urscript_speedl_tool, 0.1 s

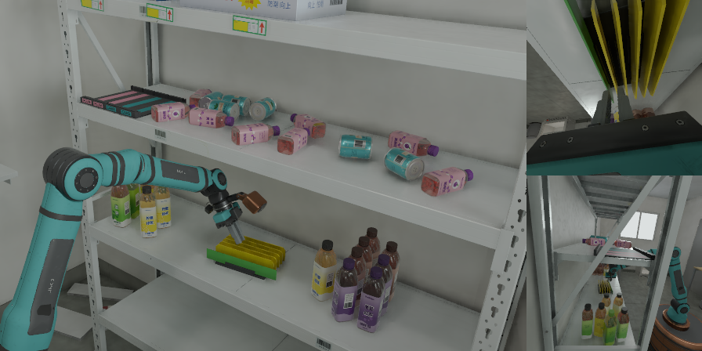R -41 931 1570, 46 86 -21, 43 -1 90, 13. Base. Camera 1043, 2 40 92, 100 -5 0

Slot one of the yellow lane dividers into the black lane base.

speedl(in_tool([0.022, 0.002, 0.037, 0.00, 0.00, 0.00]), a=5)
rq_move(226)
set_base([0.000, 0.000, 0.00])
